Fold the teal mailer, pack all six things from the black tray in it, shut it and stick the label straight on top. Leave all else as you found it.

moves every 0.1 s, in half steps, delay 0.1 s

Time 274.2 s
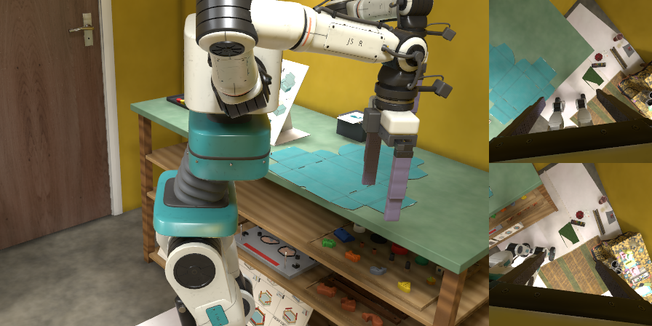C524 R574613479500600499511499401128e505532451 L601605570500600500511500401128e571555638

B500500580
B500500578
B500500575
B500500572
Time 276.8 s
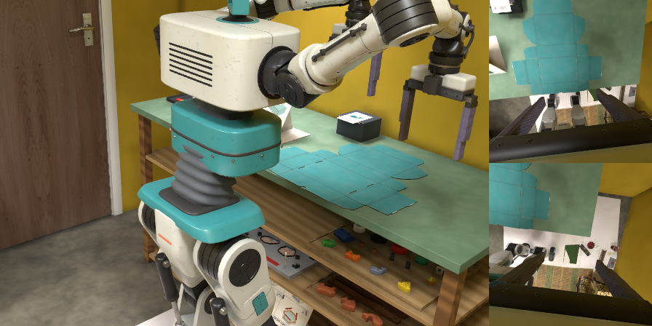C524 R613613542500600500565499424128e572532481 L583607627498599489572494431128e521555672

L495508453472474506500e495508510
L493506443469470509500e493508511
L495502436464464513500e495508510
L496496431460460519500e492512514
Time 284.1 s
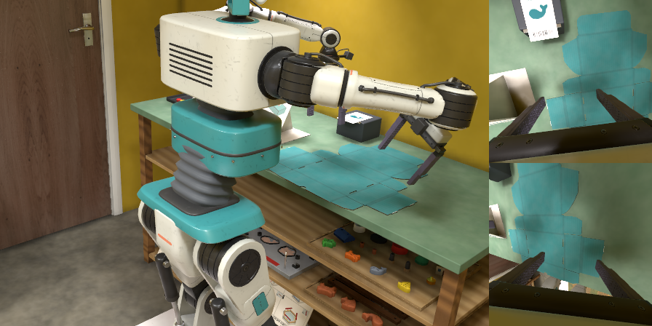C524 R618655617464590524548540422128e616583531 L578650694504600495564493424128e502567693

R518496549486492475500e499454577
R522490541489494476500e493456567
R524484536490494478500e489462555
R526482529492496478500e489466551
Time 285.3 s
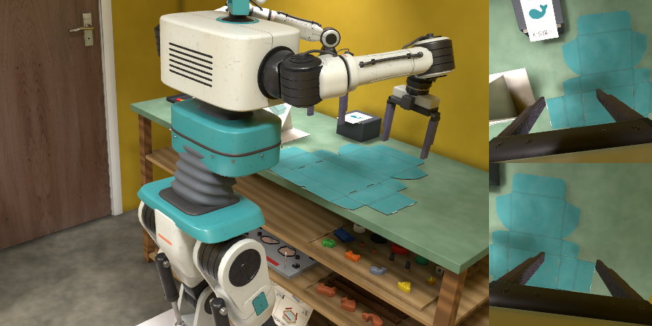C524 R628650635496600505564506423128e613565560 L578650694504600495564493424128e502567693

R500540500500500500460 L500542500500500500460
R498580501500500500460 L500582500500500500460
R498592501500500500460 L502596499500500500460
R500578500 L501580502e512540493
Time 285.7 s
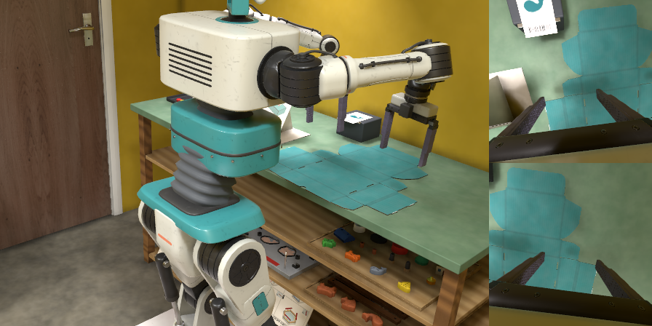C524 R628661635495600504564506423120e613573562 L578661694504600494564493424128e504575692

R499544498502500499460 L498546501501500497460e507520497
R500514500502500499476 L500514500499500498466
L500500500500500500500
hold
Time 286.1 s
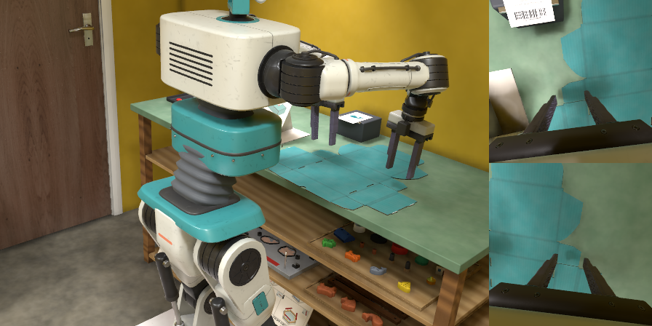C524 R628669635496600505564507423064e612576562 L578670694504600494564493424064e504577692

hold
hold
hold
R493528494 L497526493
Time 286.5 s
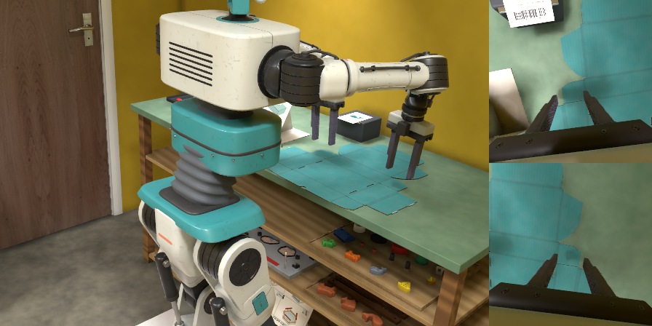C524 R628669635496600505564507423064e612576562 L578670694504600494564493424065e505577691

R489554489 L497552486
R492556490 L498554488
R499538498e496512512 L499538496
R500520500e497504510 L497520499
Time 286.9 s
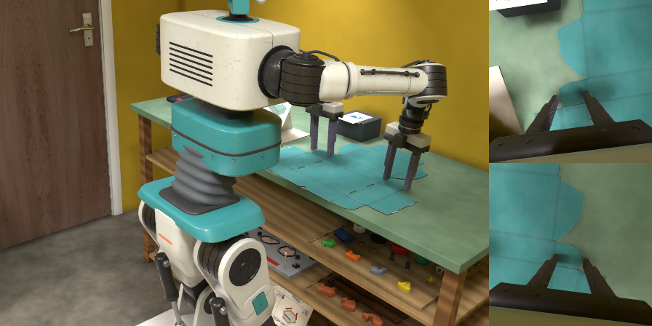C524 R626679633495600505564507423064e612580562 L578679692504600494564493424065e505582690

Re500504500
R503506501500502500500
hold
hold
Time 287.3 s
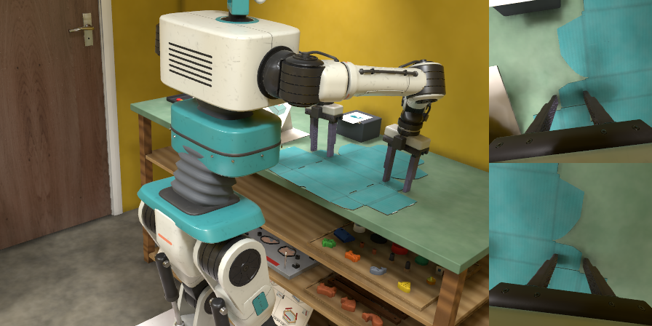C524 R626679633496600505563506423064e612581563 L578679692504600495564494424064e506583690

R493506511 L507508489
R485506518 L515508482
R486502520 L514502480497502499500
R492496514 L511496485
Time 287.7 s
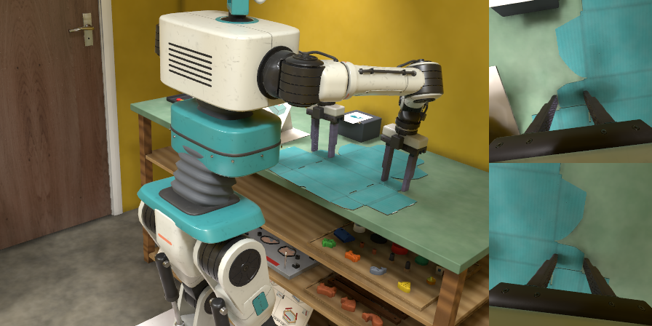C524 R625680635497600503563504423065e611581565 L579680691503600496564495424066e507583689

R495486510 L508486486e499488503
R493478509 L508476486e495478504
R488470513 L510470486
R485466516 L513470484
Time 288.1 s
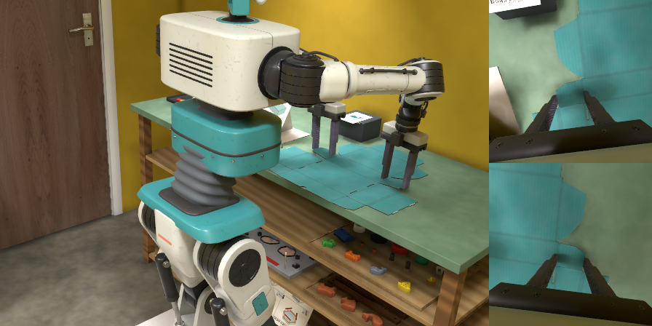C524 R625677635497600504563505422065e611580565 L579676690503600496564495423066e507581689

R482466520 L518470478
R479470523 L520470473
R478474526 L523472470
R481480524504498505510 L522478473494500496510
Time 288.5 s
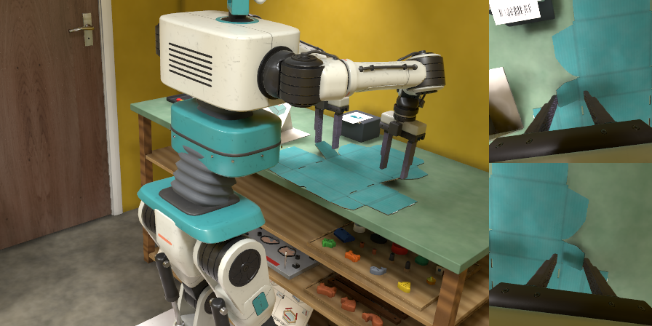C524 R623669638498600503563504422065e611575566 L581669688503600497564496424066e509577688

R495488504507498506500 L504488492492500495500
R519496476507500508500e516496462 L478496526491500493500
R527506464510500509500 L469506537490500491500
R525524465512500508500 L471526532490500491500
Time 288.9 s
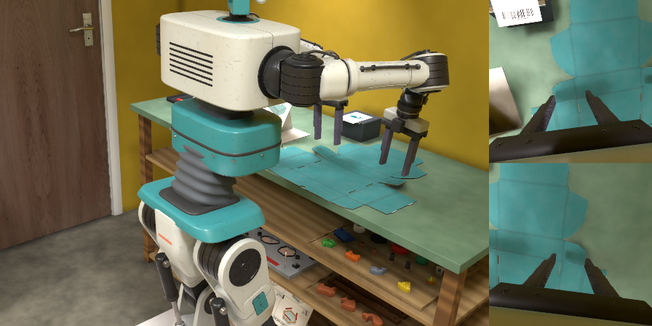C524 R625668635493599508563511423075e613575560 L579668690508599491564488424076e503577693

R517542477508500505500 L486544520492500495500
R503544497504500505488 L501544504494500496488
R484518521 L518516480
R469484537 L531482463e527488486
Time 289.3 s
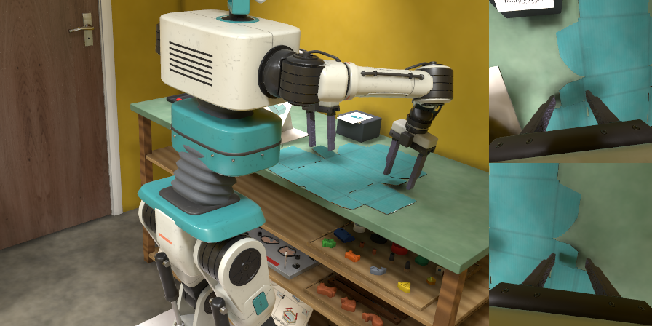C524 R626675634489599512563517424063e614581558 L579675691511598486563482425076e501582693

R459458550505500502500e494476524 L539456451497500497500e525474486
R447450563514500508481 L550448439488502490469
R436470573525500521500 L558472427475502479500
R441496571532500529500 L558498431466500472500
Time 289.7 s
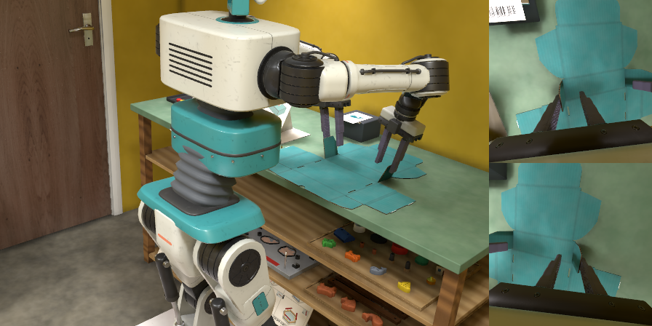C524 R615667646482596521561528426046e613579561 L588667679517596478561472426046e504580691

R454530560528500524500 L547530442471500474500
R467552544519500516500 L531554456481500484500
R482546522 L516548475491500493500
R494526507505500502500 L507526491
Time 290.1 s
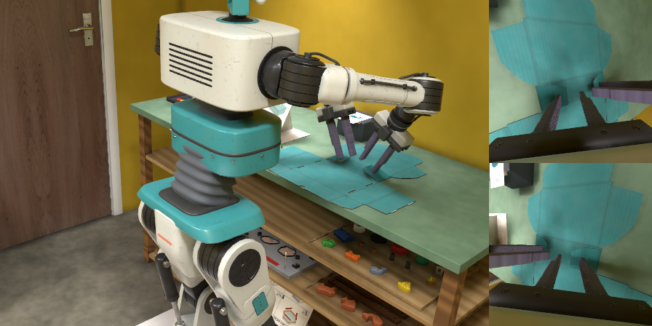C524 R608674655470589534556546431046e611590563 L596674670529589464557454432046e504591690

R499514503 L503516497499500498500
R499510503500500500500 L503512497e502498499
R500482500494500496500e504470505 L501486497504500505500
R502450495488500490518 L496454501511500511518
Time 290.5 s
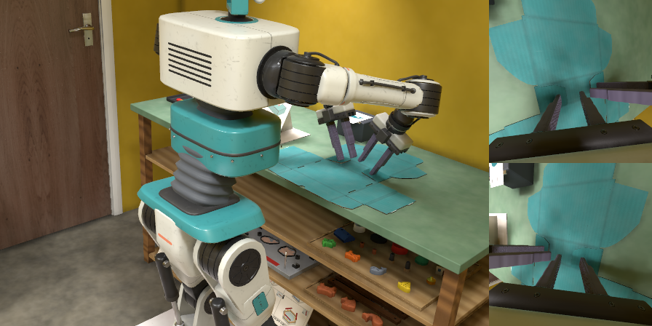C524 R608674655471589535557545431046e611590562 L596674670529589465557454432046e505591689

R510422469482500485500 L473424514518500515500
R517418436478500481500 L440416529523500517500
R528440404478500481500 L412436544524500519500e452422531
R529464383477500483500 L390462550520500518500e436434535
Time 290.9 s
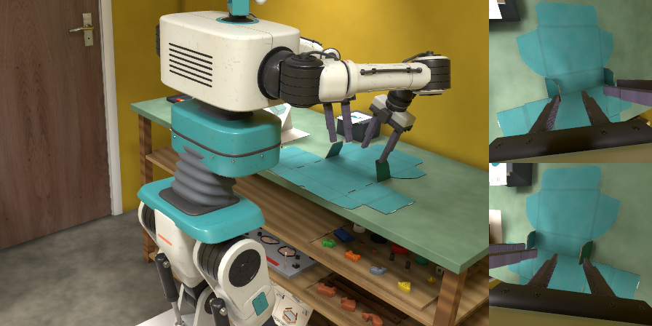C524 R610659646483596522561528426064e613576560 L587659674519596478561471426064e503577692

R505488376480500486500 L380486528517500517500
R473506382485500489500e508466424 L376500495514500514500
R440520392489500493500e504478437 L383516463511500511500
R422528405490500495500e502488448 L390530441507500508500
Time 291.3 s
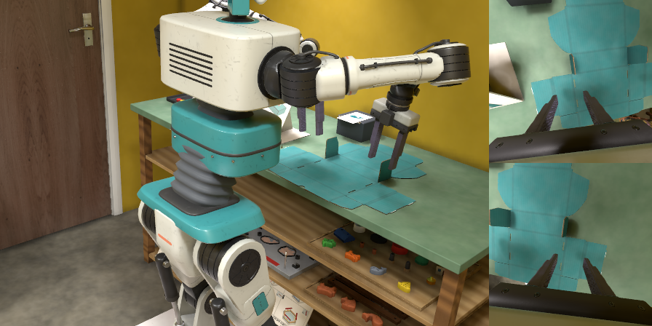C524 R609657621493599510563512423064e616566544 L562656677509599491564487424064e488565699

R414534413492500496500e500498461 L397538432505500507500
R417538420493500498500e501508470 L407540434502500506500
R438544444496500500500e503516484 L433546452501500504500
R467548468e501520504 L460548474
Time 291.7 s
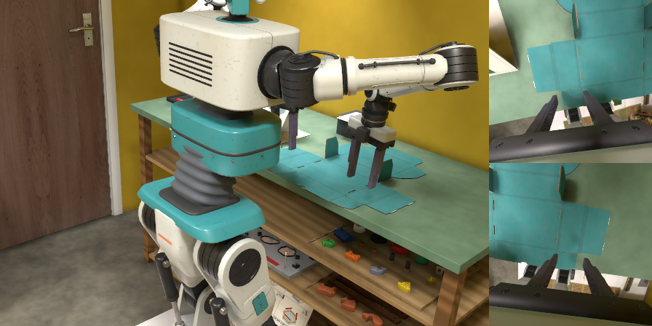C524 R590666602496600506563507423064e616566534 L540666662505600495564492424064e480565702

R486532486 L484530491
L495510498
hold
R500500500 L500500500
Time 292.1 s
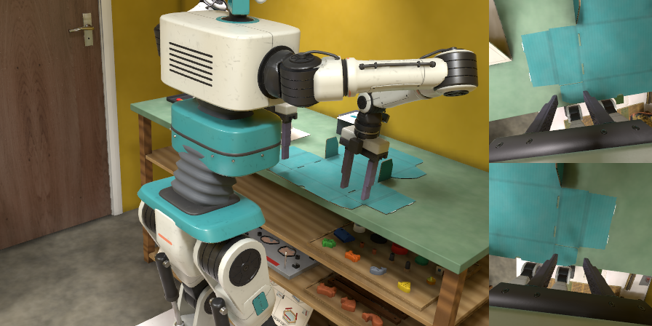C524 R588670600496600505563507423064e617567535 L537670661505600494564493424064e480566702

R500504500 L501504502
R497526503 L499526503
R496546506 L495548504
R498548505e502536512 L494552502
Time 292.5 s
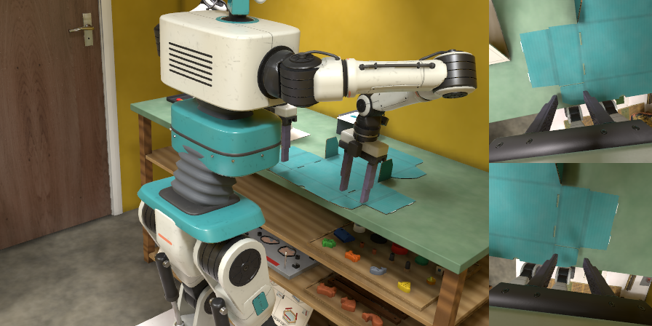C524 R587675601495600505563507423064e617570537 L537675661504600494564493424064e481570702

R498538501e503538501 L500538500
R493520505e502524506 L504518494
R489508511e501510515 L510510488
R483508517e499510513 L516508479
